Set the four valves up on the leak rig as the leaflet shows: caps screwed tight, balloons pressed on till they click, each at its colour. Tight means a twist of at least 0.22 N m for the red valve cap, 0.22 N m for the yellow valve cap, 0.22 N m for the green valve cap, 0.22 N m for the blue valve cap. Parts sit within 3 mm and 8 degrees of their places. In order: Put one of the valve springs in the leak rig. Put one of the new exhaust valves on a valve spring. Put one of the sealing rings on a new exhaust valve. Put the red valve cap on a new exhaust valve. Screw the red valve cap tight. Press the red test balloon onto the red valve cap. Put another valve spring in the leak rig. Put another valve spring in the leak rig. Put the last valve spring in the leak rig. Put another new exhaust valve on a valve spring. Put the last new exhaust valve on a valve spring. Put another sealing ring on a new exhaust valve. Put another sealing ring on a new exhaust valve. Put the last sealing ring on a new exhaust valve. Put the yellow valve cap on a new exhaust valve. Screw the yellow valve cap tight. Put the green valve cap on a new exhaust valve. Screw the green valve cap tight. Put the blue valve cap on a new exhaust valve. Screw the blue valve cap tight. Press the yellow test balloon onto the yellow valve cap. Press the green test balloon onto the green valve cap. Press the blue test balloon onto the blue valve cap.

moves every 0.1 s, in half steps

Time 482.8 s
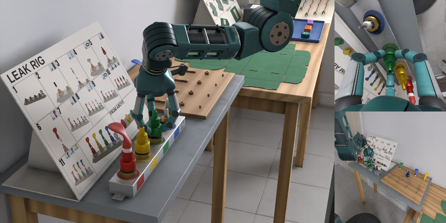C525 R494634521500600500514500401027t500478651i517510650m480511652e559577529

R501504503500578500500
R501504503501552498500
Ri479489489m526484483
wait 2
Rt500510496i489494496m514491493
Rt500499500i499500500m501500500
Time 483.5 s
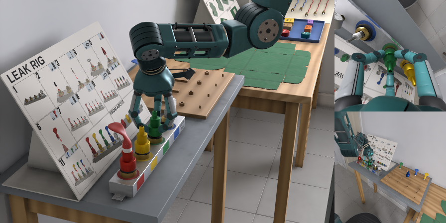C525 R494634521501600499485500401027t500478651i517510650m480511652e552575527

Ri501500500m499500500
Rt500499500i502501500m499501500
Rt500498499i502501500m499501499
Rt500498500i503502501m498501500
Rt500497500i503502501
Rt500499500i503502501m499501500
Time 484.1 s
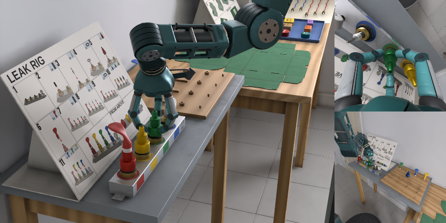C525 R494634521500600500484500401033t500475651i519511650m477513652e552575527

hold
Ri501501500
R500500500500480500500
R500500500500442500500i499500500
R500500500500414500500
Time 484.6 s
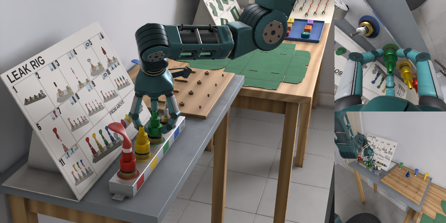C525 R494635521501600500510500401036t500474651i522513650m477513652e555576528

R502500501499404502500i500500501m499501500
R500500500499402502500
R500500500499400502500
R500500500500402500500t500498501i501501500
R500500500500402500500i502501501
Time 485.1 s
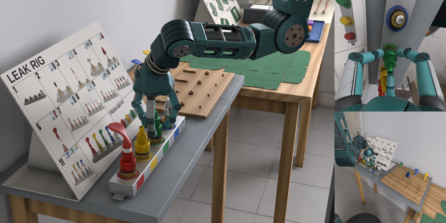C525 R494635521501600500583499444037t500473651i522513651m476514652e568580533

R500500500499402502500t500498501i503501501m499500500
R500500500499402502500
R499500502499422502500t500499500
R499500502499460502500
R499500502
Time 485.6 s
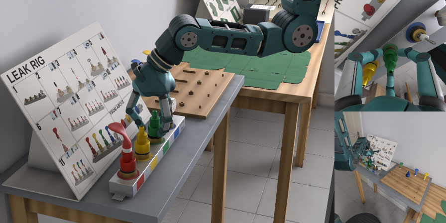C525 R494635521500600500600500501041t500471652i524514652m475514652e575581537

hold
R500500500500500500500
hold
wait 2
Rt500502500i498499500m502499500
Rt500504500i496498500m504498500
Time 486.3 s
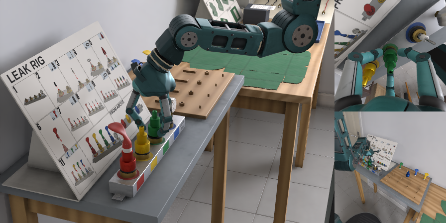C525 R494635521500600500600500502039t500472652i524514652m476514652e575581537

hold
Rt500504500i496498500m504498500
Rt500504500i496498500m504498500
Ri501500500m504498500
Rt500503499i494497498m506497498
Rt500511495i484491492m516491492
Rt500514493i480488489m519489489
hold
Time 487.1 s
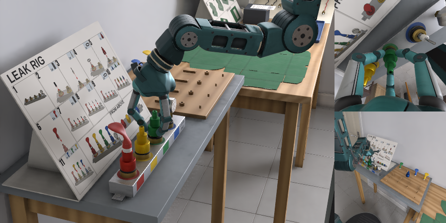C525 R494635521500600500600500502029t500477652i520511652m480511652e575581537

Rm519489490
Rt500514494i481489490m519489490
Ri480489489m519489489
Rm520489489
Rt500515493i479488488
Rm521488488
Rt500516493
R500500500500506500500i478487487m522487487
R500500500500532500500t500517492i477487487
R500500500501560498500m523487486
R500500500501576498500i477486486
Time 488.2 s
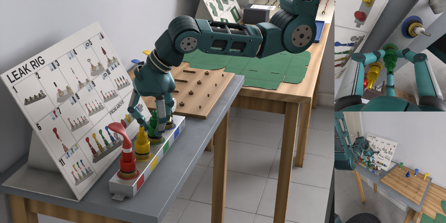C525 R494635521500600500598500481028t500478651i519511652m481511652e574581536

R500500500500580500500t500518492i476486486m524486486
R501500503500580500500t500519491i475485485m525486485
R501500503500580500500
R501500503500580500500
R501500503501580498500
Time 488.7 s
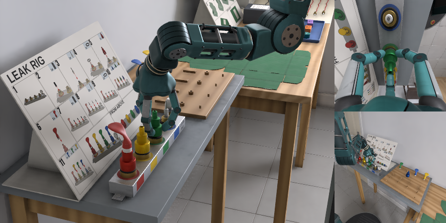C525 R494635521499600500562500422028t500478651i519511652m481511652e566579532

R499500502501580498500
R501500503501580498500
R502500501500580500500
R501500503500574500500
R501500503499548497500
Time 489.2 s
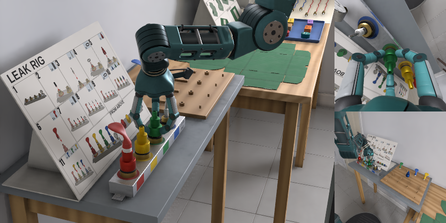C525 R494635521499600500493500400028t500478651i519511652m481511652e555576528

hold
hold
R501500503500500500500
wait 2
Rt500514493i481489489m519489489
Rt500505498i493496497m507496497
Rt500499500i501500500m499500500
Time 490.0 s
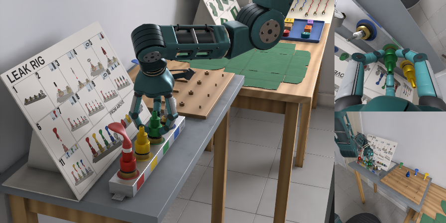C525 R494635521500600501489501401029t500478651i520512652m480512652e553575527

Rt500499500
Rt500498500i501501500m499501500
Rt500498500i501501500m499501500
Rt500497500i502501500m498501500
Ri502501499m498501499
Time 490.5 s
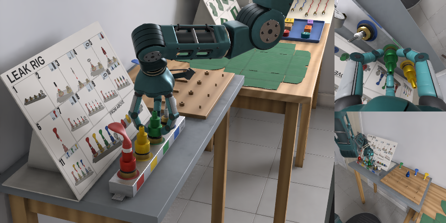C525 R494635521500600500489500401036t500474652i523513652m477513652e553575527

hold
Ri501500500
Rt500499500i501501500m499500500
Rt500498501i501501501
R500500500500492500500m499501501
R500500500500462500500i501501501
R500500500500428500500t500499500
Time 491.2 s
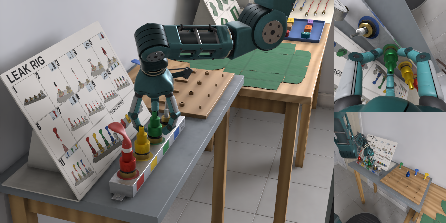C525 R494635521500600500506500400041t500471652i525514653m475515652e555576528

R502500501500408500500
R502500501499404502500
R500500500499404502500
R500500500500406500500
R500500500500406500500
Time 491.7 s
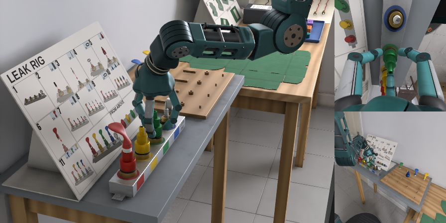C525 R494635521501600500579499438042t500471652i525515653m475515652e568580533

R500500500499404502500
R500500500499404502500
R500500500499412502500
R499500502499442502500
hold
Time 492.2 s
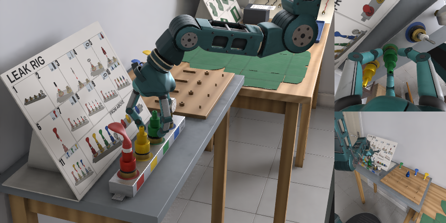C525 R494635521500600500600500501042t500471652i525515653m475515652e575581537

R500500500500496500500
hold
Rt500502500i497498500m502499500
Rt500505500i495497500m504498500
Rm504498500
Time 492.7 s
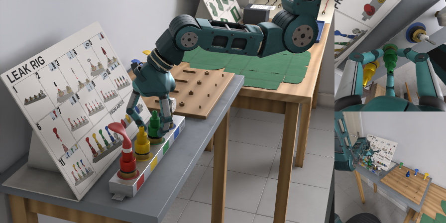C525 R494635521500600500600500502036t500474652i522513653m477513652e575581537

Rt500505500i495497500m504497500
Rt500505500i499499500m504497500
Rt500502500m505497500
Rt500507497i489494495m510494496
Rt500513494i480489490m517490491
Rt500515493i478488488m519489489
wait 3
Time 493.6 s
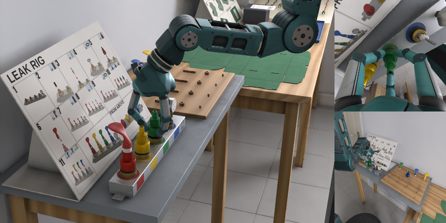C525 R494635521500600500600500501028t500478652i520511652m480511652e575581537

R500500500500530500500
R500500500501562498500
R500500500501580498500
R500500500500580500500
R500500500500580500500t500516493i478487488m521488488
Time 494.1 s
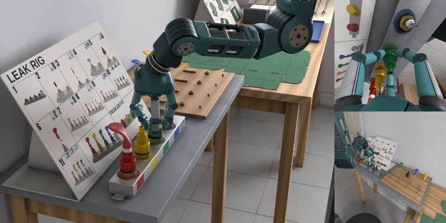C525 R494635521500600500586500449028t500478652i520511652m480511652e572580535

R500500500500580500500t500514493i480488489m519489489
R500500500500580500500t500513494i481489490m518490490
R500500500500580500500
R500500500501580498500
R500500500501580498500
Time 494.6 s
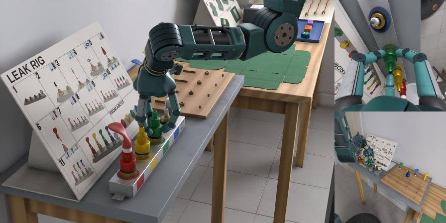C525 R494635521500600500538500408028t500478652i520511652m480511652e562578530

R502500501501580498500
R502500501500574500500
R502500501500548500500
hold
hold
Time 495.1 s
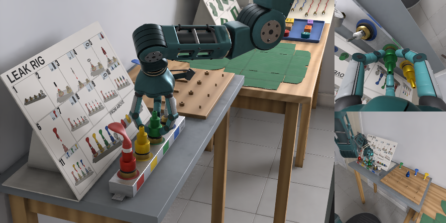C525 R494635521499600500490500401028t500478652i520511652m480512652e554576527

hold
Rt500507497i490494495m510495495
Rt500499500i499500500m501500500
Ri501500500m499500500
Rt500498500i501501500m499501500
Rt500498500i502501500m499501500
Rt500497500i502501500m498501500
Rt500497500i503502500m497502500
hold
